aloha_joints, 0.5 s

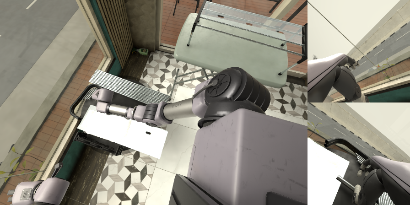R joints 27 -3 50 -16 -41 21, 626 -257 623, 0 0 -100, 98 -20 0, 12, tips 16 28 108, 23 65 110, 5 44 74, -11 40 66, -27 38 59. L joints 15 0 101 153 61 -161, 620 236 816, 32 27 -91, -87 -30 -39, 96, tips 15 12 123, 26 -105 124, 5 -106 125, -16 -106 122, -40 -102 103. Torso joints 377. Camera 177 -53 1464, 11 -35 -93, -95 -30 0
[0.261, -0.006, 1.755, 2.663, 1.058, -2.813, 1.00, 0.015, 0.012, 0.123, 0.026, -0.105, 0.124, 0.005, -0.106, 0.125, -0.016, -0.106, 0.122, -0.040, -0.102, 0.103, 0.465, -0.058, 0.868, -0.276, -0.710, 0.361, 0.12, 0.016, 0.028, 0.108, 0.023, 0.065, 0.110, 0.005, 0.044, 0.074, -0.011, 0.040, 0.066, -0.027, 0.038, 0.059, 0.377]

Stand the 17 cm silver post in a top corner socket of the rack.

[0.261, -0.006, 1.755, 2.663, 1.058, -2.814, 1.00, 0.015, 0.012, 0.123, 0.026, -0.105, 0.124, 0.005, -0.106, 0.125, -0.016, -0.106, 0.122, -0.040, -0.102, 0.103, 0.478, -0.054, 0.804, -0.294, -0.665, 0.392, 0.12, 0.016, 0.029, 0.107, 0.023, 0.065, 0.109, 0.005, 0.044, 0.074, -0.011, 0.040, 0.066, -0.027, 0.038, 0.059, 0.377]
